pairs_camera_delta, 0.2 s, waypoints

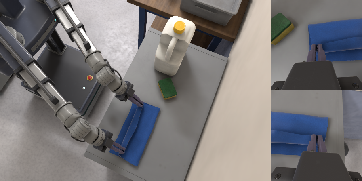R -62 259 968, 59 50 63, -40 86 -30, 4. L 21 62 1037, 59 50 64, -41 86 -30, 4. Camera 1042, 1 -33 -95

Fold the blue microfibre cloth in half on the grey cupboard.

R: position x=-8 y=-3 z=+1 rotation rx=-0.1 ry=+0.0 rz=+0.0 grip=+1 | L: position x=-4 y=-1 z=+1 rotation rx=+0.1 ry=-0.1 rz=+0.0 grip=+1
